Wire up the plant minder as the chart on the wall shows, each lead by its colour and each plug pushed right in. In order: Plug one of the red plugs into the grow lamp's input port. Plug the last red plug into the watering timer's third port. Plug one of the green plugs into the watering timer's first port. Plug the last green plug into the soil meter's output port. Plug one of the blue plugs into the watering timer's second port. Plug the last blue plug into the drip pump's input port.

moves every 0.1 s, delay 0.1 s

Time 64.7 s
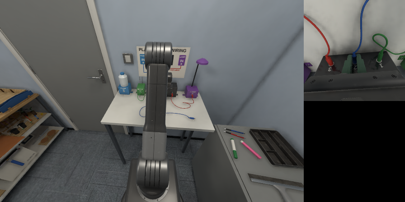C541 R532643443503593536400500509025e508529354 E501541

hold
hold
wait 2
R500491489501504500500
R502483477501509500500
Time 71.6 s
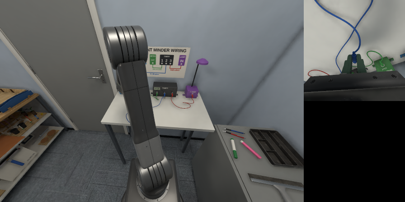C540 R478632413520593531416500554012e483516329 E501541

R448503519500485501500
R448503519500485501500
R448503520500484500500
R448508522500484500500
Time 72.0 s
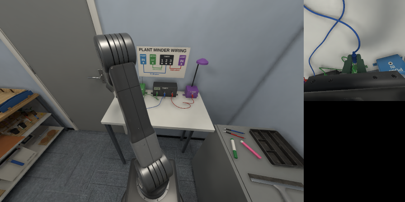C541 R455634422512593534406500533012e473522335 E501541

R450512524501485501500
R460514529501487501500
R471513534500489501500
R483511535500492501500
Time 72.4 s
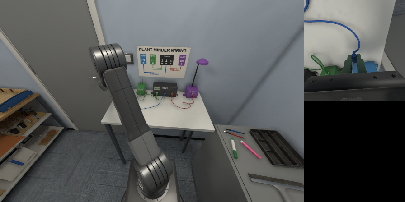C541 R438640435505593536401500514012e464531345 E501541

R491507532501495500500
R498502525501498500500
R501499519
R502498510
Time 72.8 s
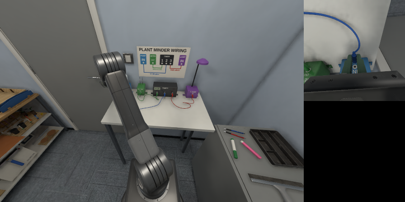C541 R435642446503593536400500509012e462538352 E501541

hold
R501499499
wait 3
R502499499
hold
